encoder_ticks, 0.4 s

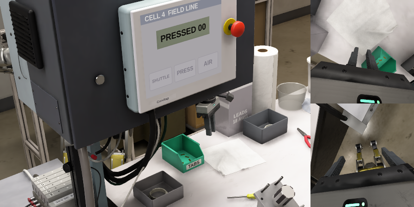R joints 117 13 -81 96 -62 101 -92, 341 11 217, 0 0 -100, 0 -100 0, 110. L joints 89 10 74 87 -82 -101 -24, 347 588 97, 8 9 -99, 94 -33 5, 24. Torso joints 392. Camera 2001 717 1033, -88 -18 -44, -17 98 -6
3377,2195,1123,3137,1342,3195,996,110,3056,2160,2889,3039,1113,893,1772,24,392

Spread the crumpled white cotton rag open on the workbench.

3381,2195,1123,3134,1345,3197,995,110,3094,2158,2945,3019,1057,909,1968,24,390
